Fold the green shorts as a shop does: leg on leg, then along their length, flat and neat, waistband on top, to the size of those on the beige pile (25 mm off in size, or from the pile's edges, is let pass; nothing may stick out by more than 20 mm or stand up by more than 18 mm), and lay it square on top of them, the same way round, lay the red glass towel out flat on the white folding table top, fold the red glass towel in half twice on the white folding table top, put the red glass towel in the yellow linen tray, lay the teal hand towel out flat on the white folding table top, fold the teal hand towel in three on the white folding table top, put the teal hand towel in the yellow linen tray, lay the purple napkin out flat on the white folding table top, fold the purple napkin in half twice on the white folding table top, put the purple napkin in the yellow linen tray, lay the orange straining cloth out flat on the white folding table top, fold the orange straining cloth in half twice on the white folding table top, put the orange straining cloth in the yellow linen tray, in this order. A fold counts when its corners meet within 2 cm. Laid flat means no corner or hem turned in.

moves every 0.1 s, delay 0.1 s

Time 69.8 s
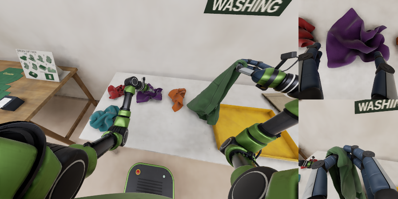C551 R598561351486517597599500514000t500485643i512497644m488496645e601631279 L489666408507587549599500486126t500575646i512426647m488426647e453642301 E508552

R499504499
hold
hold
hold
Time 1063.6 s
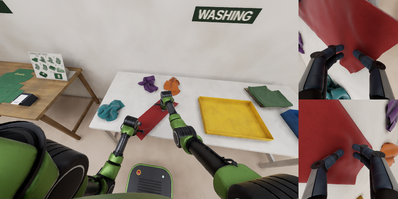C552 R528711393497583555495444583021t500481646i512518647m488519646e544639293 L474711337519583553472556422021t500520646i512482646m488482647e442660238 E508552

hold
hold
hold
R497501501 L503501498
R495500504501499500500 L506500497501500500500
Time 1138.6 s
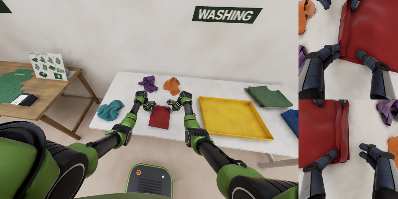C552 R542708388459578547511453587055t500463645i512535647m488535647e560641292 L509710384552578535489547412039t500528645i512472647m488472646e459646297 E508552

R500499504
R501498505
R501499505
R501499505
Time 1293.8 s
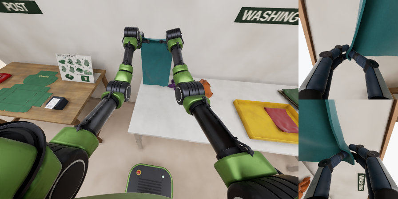C551 R541581462519510598502400509000t500494646i512510648m488509647e542585327 L483581470519510598498599490000t500507646i512494648m488496647e460594339 E508552

hold
hold
hold
hold
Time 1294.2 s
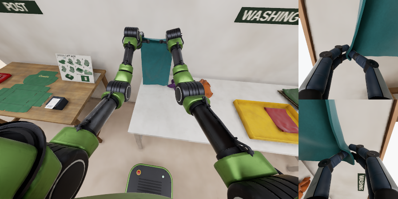C551 R541581462519510598502400509000t500494646i512510648m488509647e542585327 L483581470519510598498599490000t500507646i512494648m488496647e460594339 E508552

hold
hold
hold
hold
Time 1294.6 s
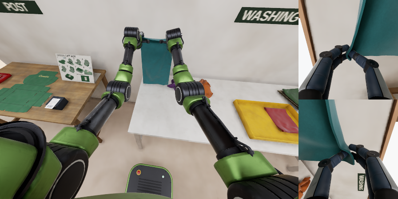C551 R541581462519510598502400509000t500494646i512510648m488509647e542585327 L483581470519510598498599490000t500507646i512494648m488496647e460594339 E508552

hold
hold
hold
hold
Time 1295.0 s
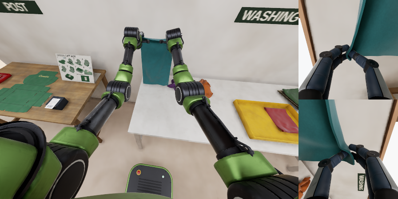C551 R541581462519510598502400509000t500494646i512510648m488509647e542585327 L483581470519510598498599490000t500507646i512494648m488496647e460594339 E508552

hold
hold
hold
hold
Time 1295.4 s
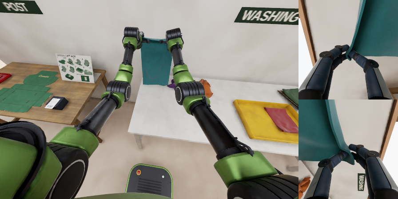C551 R541581462519510598502400509000t500494646i512510648m488509647e542585327 L483581470519510598498599490000t500507646i512494648m488496647e460594339 E508552

hold
hold
hold
hold
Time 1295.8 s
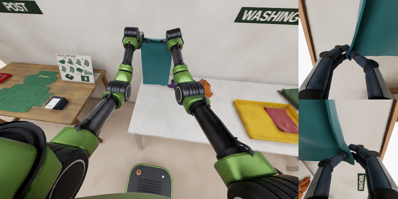C551 R541581462519510598502400509000t500494646i512510648m488509647e542585327 L483581470519510598498599490000t500507646i512494648m488496647e460594339 E508552

hold
hold
hold
hold
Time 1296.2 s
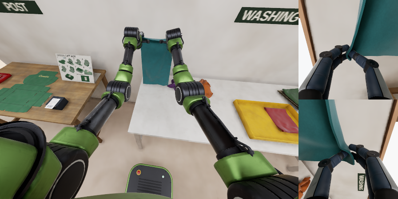C551 R541581462519510598502400509000t500494646i512510648m488509647e542585327 L483581470519510598498599490000t500507646i512494648m488496647e460594339 E508552

hold
hold
hold
hold
hold
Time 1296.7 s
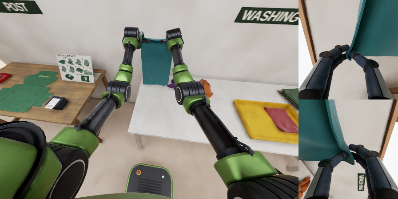C551 R541581462519510598502400509000t500494646i512510648m488509647e542585327 L483581470519510598498599490000t500507646i512494648m488496647e460594339 E508552

hold
hold
hold
hold
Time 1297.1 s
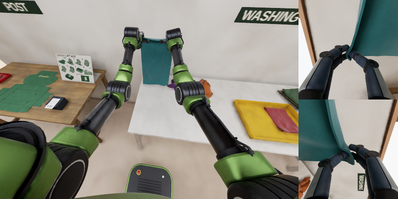C551 R541581462519510598502400509000t500494646i512510648m488509647e542585327 L483581470519510598498599490000t500507646i512494648m488496647e460594339 E508552

hold
R500502493499501500500 L500502495499500500500
R500507488498502500500 L500505490
R499513481498503500500 L499511484498500500500
R499516476498504501500 L498515479498500501500
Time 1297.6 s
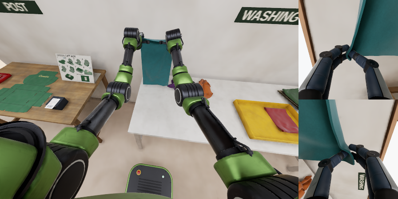C551 R541582460520511597502401511000t500494646i512510648m488509647e541586326 L483582468519511598498599489000t500507646i512494648m488496647e459595338 E508552

R498518474497504501500 L497518476497500501500
R498519473497503501500 L497518475497500501500
R497519473497502501500 L497518474497500500500
R497520473497501501500 L497519474497500500500
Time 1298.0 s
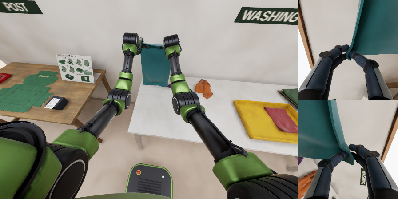C551 R540589452524515596504401514000t500494646i512510648m488509647e540597322 L482589461519515597497599485000t500507646i512494648m488496647e459604335 E508552

R497519474497500500500 L497519473497500501500
R497519474496500500500 L497519473497500501500
R497519473 L497519473497500501500
R497520473497500501500 L497520474497500501500
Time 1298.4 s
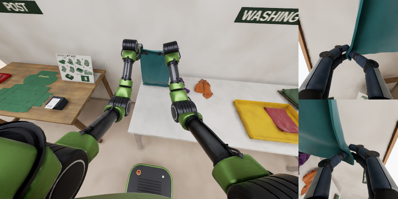C551 R539596443524519595504402518000t500494646i512510648m488509647e540608317 L481596452518519596496598482000t500507646i512494648m488496647e458614329 E508552

R497521474497500501500 L497521475497500501500
R497521474497500501500 L497521475497500500500
R497521475497501501500 L497522475497500500500
R497521475 L497521476497500500500
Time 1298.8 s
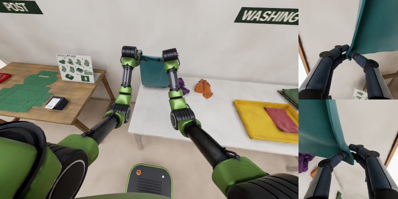C551 R538604434523522595505403522000t500494646i512510648m488509647e539616312 L479604443518522596496597478000t500507646i512494648m488496647e457622324 E508552

R497522475498500501500 L497522476
R498523476498500501500 L498522476498500501500
R498523476497500501500 L498522475498500501500
R498522476 L498521475497500501500
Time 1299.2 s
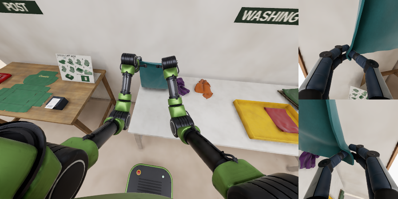C551 R537612426523525594506403524000t500494646i512510648m488509647e540624306 L478612435518525595495597475000t500507646i512494648m488496647e456629317 E508552

R497522476497500500500 L497522476
R497522476 L497522476497500500500
R497522476497500500500 L497523476497500500500
R498523476497500501500 L497522476497500501500
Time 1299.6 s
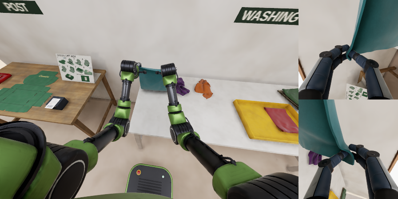C551 R535620418523528593507404527000t500494646i512510648m488509647e540631299 L477620427518528594495596472000t500507646i512494648m488496647e455636310 E508552

R497522476497500501500 L497522476497500501500
R497522476497500501500 L497522476
R497522476 L497523476497500501500
R498522476497500501500 L497522476
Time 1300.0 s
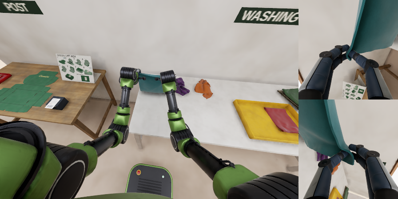C551 R534628410523532592508405531000t500494646i512510648m488509647e540637292 L476628419518532593494595469000t500507646i512494648m488496647e454641303 E508552

R498522476 L497522476497500501500
R498521476497500501500 L497522475497500500500
R498522476 L497522475497500500500
R497523475497501501500 L497522475497500500500
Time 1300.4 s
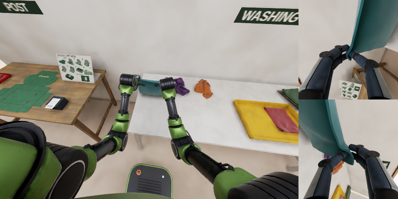C551 R533636402522535591508406534000t500494646i512509648m488509647e541642285 L475636411518535592493594465000t500507646i512494648m488496647e453646295 E508552

R497523475497500501500 L498522476497500501500
R497523476497500500500 L498522476497500501500
R497523476497500500500 L498522477497500501500
R497523476497500501500 L497523477497500501500
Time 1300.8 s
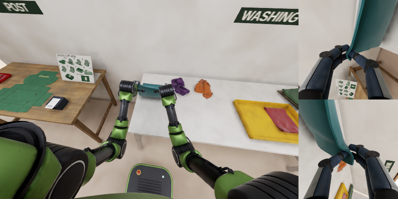C551 R532645394522538590509408537000t500494646i512509648m488509647e542646277 L474644403517539591493592462000t500507646i512494648m488496647e451650286 E508552

R497522476497500501500 L497522476497500501500
R497522476497500501500 L497522476497500500500
R497522476497500501500 L497522476497500500500
R497522476497500501500 L497522476497500500500
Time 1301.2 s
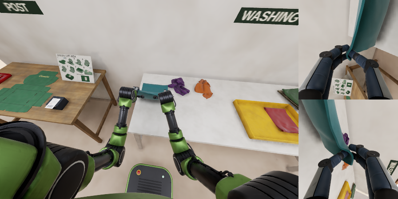C551 R531653386522542588510409540000t500494646i512509648m488508647e544650270 L473653395517542589492591459000t500507646i512494648m488496647e450653278 E508552

R497522477497500501500 L497523476497500501500
R497523477497500500500 L497523476497501501500
R497523476497500501500 L497522476497501501500
R497522475497500501500 L497522476497500501500
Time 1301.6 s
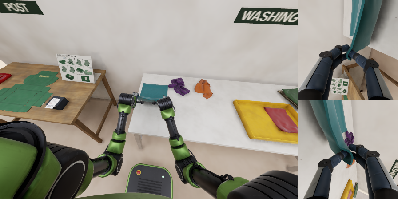C551 R530661378522545587511411543000t500494646i512509648m488508647e545652262 L472661387517545587491589455000t500507646i512494648m488496647e448655269 E508552

R497521476497500501500 L497522476497500501500
R498522476496500501500 L497523476497500501500
R498522476496500501500 L497522476496500500500
R497522476496500501500 L497522476496500500500
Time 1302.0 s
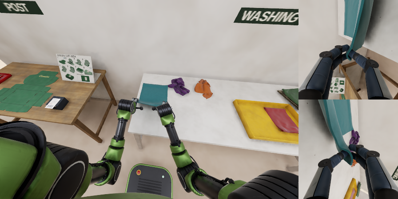C551 R529669370521549585512413547000t500494646i512509648m488508647e547654255 L470669379517549586490587452000t500507646i512494648m488496647e446656261 E508552

R497522476496500501500 L497522476496500501500
R497522476496500501500 L497522476496500501500
R497522476496500501500 L497522476496500501500
R497523475496500501500 L496522476496500501500
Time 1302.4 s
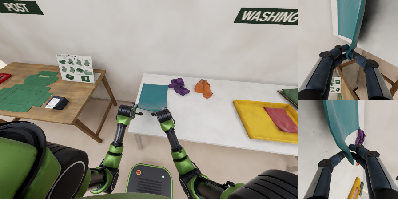C551 R528677362520553582513415551000t500494646i512509648m488508647e549656248 L469677371516553583490585448000t500507646i512494648m488496647e444656253 E508552

R497522475496500501500 L496521476496500501500
R497522476496500501500 L497521477496500501500
R497518480496500501500 L498518480496500501500
R498514485 L499514484
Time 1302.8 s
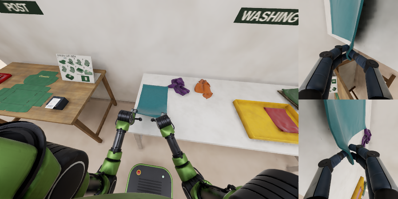C551 R528682354519557580513418555000t500493646i512509648m488508647e555653242 L470682363515557581489582444000t500507646i512494648m488496647e446653245 E508552

R499508491498500500500 L499508490498500500500
hold
R500500498
hold
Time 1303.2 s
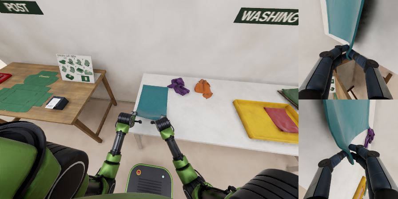C551 R528685351519559579513419557000t500493646i512509648m488508647e556653240 L469685360515559579489581442000t500507646i512494648m488496647e445653242 E508552

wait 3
R500499500
hold
R500500500 L500500500
hold
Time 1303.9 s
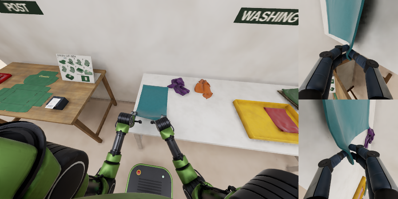C551 R528685351519559579513419557000t500493646i512509648m488508647e556653240 L469685359515559579489581442000t500507646i512494648m488496647e445653242 E508552

hold
L500499499
R500499499
R500500498 L500500498
R500502497 L500502496
R499505495 L499505493
R499507492499500501500 L499508490499500500500
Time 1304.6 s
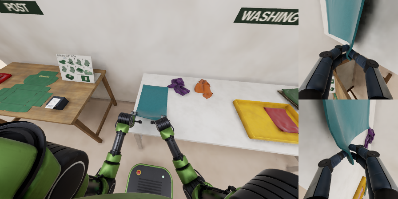C551 R528686351519559579513419557000t500493646i512509648m488508647e556653240 L469685359515559579489581442000t500507646i512494648m488496647e445652242 E508552

R498509490 L499509489
R499509489 L499510488499500501500
R499510489499500500500 L499510488499500501500
R498510488498500500500 L498511487
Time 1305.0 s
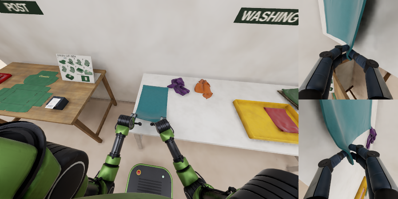C551 R527689348518560578514420558000t500493646i512509648m488508647e557653238 L469688356514560579489580441000t500507646i512494648m488496647e444652239 E508552

R498510488 L498510488499500500500
R498509488 L498510488499500500500
R499510488499500501500 L499510488498500500500
R499510488 L499510487
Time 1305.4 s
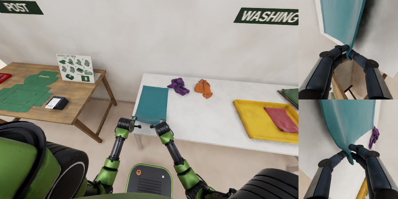C551 R526692345518561577514421559000t500493646i512509648m488508647e558653236 L468692352514561578489579440000t500507646i512494648m488496647e443651235 E508552

R498510488498500501500 L499509487499500501500
R498509488 L498509487499500501500
R498509487498500500500 L498509487498500501500
R498509487498500500500 L498509487
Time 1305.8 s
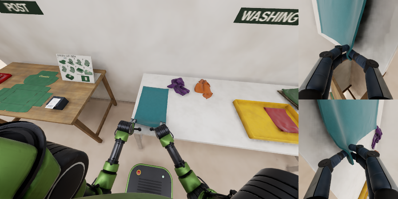C551 R526696341518562576515422561000t500493646i512509647m488508647e559653233 L468696348514563577488578439000t500507646i512494648m488496647e442651232 E508552

R498509487498500501500 L498510487498500500500
R499509488498500501500 L498510487498500500500
R499509487498500501500 L498509487498500500500
R499509487498500500500 L499509487498500501500
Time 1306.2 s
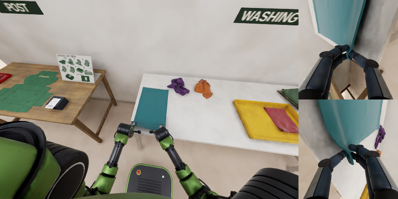C551 R525699337517564575515423563000t500493646i512509647m488508647e561653231 L467700344514564575488577437000t500507646i512494648m488496647e442650229 E508552

R499508488498500500500 L499508488498500501500
R499507490498500500500 L499507490498500500500
R499505493 L499504493
L499502496499500500500
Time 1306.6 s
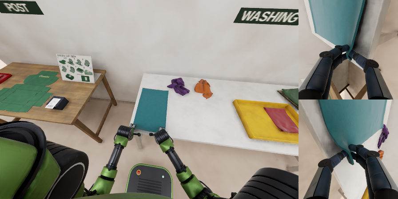C551 R525702333517566573515425564000t500493646i512509647m488508647e562653229 L467703340513566574488575435000t500507646i512494648m488496647e441649226 E508552

hold
hold
hold
R500499499
R500497502 L500497501
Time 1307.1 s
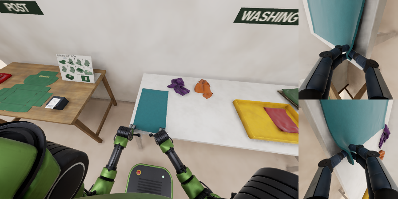C551 R525703332517567573515425565000t500493646i512509647m488508647e562653229 L466703339513567573488574434000t500507646i512494648m488496647e441649226 E508552

R500493506501500500500 L500492505501500500500
R500487513502500500500 L500485511502500500500
R499482520503500500500 L500477517503499499500
R499478525504500499500 L500472521504499499500
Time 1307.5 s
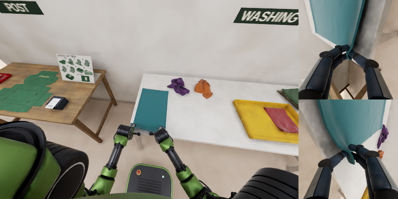C551 R525700335517566573515425564000t500493646i512509647m488508647e562653230 L466700341513566574488575435000t500507646i512494648m488496647e441649227 E508552

R500476527504500499500 L500470522504500499500
R501474527504500499500 L500470523504500499500
R502474526504500499500 L501470524504500499500
R502474525505500499500 L502471524505500499500
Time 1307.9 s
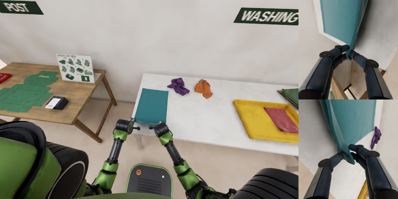C551 R525692344518562576515422560000t500493646i512509647m488508647e558653236 L466690349514562577489578439000t500507646i512494648m488496647e443651232 E508552

R502474524505500499500 L503471524505500499500
R503473524505500499500 L504471524505500499500
R503472524505500499500 L504470525505500499500
R504473524505500499500 L504471525505500500500
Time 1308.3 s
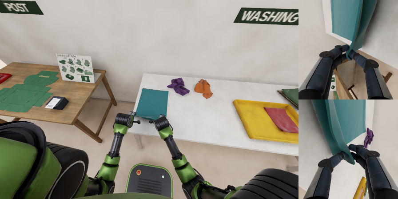C551 R525683353518557580514418556000t500493646i512509648m488508647e555653241 L467680358514558580490582443000t500507646i512494648m488496647e445652239 E508552

R504473523505500499500 L504472525505500500500
R504473523504500499500 L504472525505500499500
R503472523504500499500 L503472525505500499500
R503472523505500499500 L503472525505500499500
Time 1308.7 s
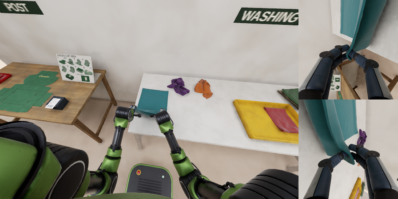C551 R527674362519553583513415551000t500493646i512509648m488508647e552652248 L468670367515553584491585448000t500507646i512494648m488496647e447653248 E508552

R503473523505500498500 L503472526505500499500
R503473524505500498500 L504472526504500499500
R503473524504500499500 L504472526504500499500
R504472524504500499500 L503472525504500499500
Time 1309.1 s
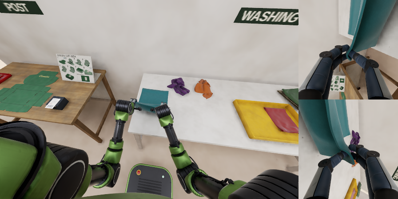C551 R526667370520548585512412546000t500494646i512509648m488508647e547655254 L468664377516548586491588453000t500507646i512494648m488496647e445656258 E508552

R504472524504500499500 L503471525504500499500
R504472524504500499500 L503471524504500500500
R503471524504500499500 L503471524504500500500
R504471524504500499500 L504472525504500500500
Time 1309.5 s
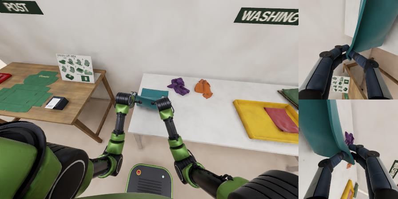C551 R527658379521544587511410542000t500494646i512509648m488508647e545652262 L469654387517544588491590457000t500507646i512494648m488496647e447655269 E508552

R504471524504500499500 L504472525504500499500
R504472524504501500500 L504471525504500499500
R504471524504500499500 L504471524504500499500
R504471525504500499500 L504471525
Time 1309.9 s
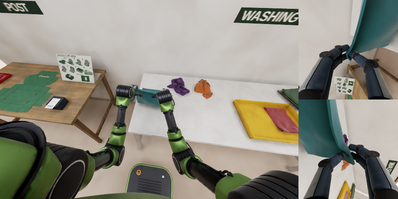C551 R529648388522540589510408538000t500494646i512509648m488508647e542649271 L471644396517540590492592461000t500507646i512494648m488496647e449652279 E508552

R504471525 L504471525503500499500
R504471525503500499500 L504471525504500499500
R504471524504500499500 L504472524504500499500
R504471524504500499500 L504472525504500500500
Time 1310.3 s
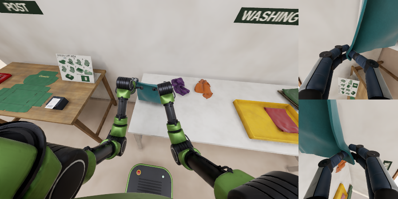C551 R530638397522536591509407535000t500494646i512509648m488508647e541645280 L472634405518536592493593464000t500507646i512494648m488496647e451649289 E508552

R504472524504500500500 L503471525504500500500
R505472525503500500500 L503471526
R505472525503500500500 L504471526503500499500
R505472525503500499500 L504471525503500499500
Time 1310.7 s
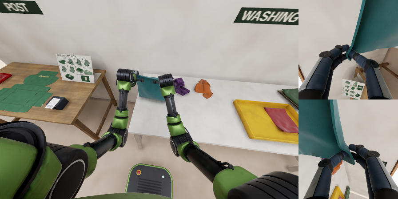C551 R531628406522532592508405531000t500494646i512509648m488508647e540640288 L473624414518533593494595468000t500507646i512494648m488496647e452644299 E508552

R504472524504500499500 L504471525504500499500
R504471524 L504471524
R504471523503500499500 L504471524504500500500
R504471524503500499500 L504471524
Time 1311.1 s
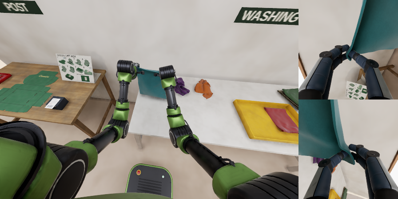C551 R533618415523529593507404528000t500494646i512509648m488508647e539634296 L474615423518529594495596471000t500507646i512494648m488496647e454637308 E508552

R504471524504500499500 L504472525504500500500
R504471524 L504471525503500499500
R504471524503500500500 L504471525503500499500
R504471524503500500500 L504470524503500499500
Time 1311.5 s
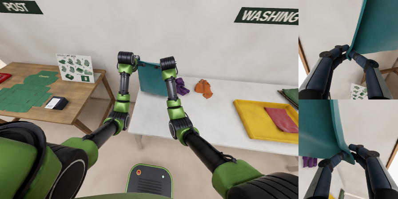C551 R534609424523525594506403524000t500494646i512510648m488508647e538626304 L476605433518525595495597475000t500507646i512494648m488496647e455630317 E508552

R504471524504500499500 L504470524504500500500
R504470523 L503470523
R504468522503500499500 L503469522503500500500
R504467521503500500500 L503469522503500499500
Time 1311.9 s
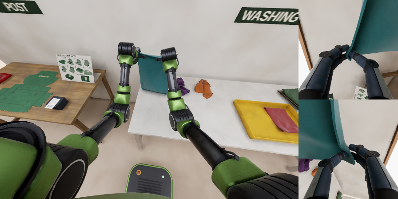C551 R535599433523521595506402521000t500494646i512510648m488508647e538617311 L477595442518522596495598479000t500507646i512494648m488496647e456621324 E508552

R503468521503500500500 L504469521503500499500
R503469522503500499500 L504469522503500499500
R504471523503500499500 L504470524503500500500
R505475526 L504474527503500500500
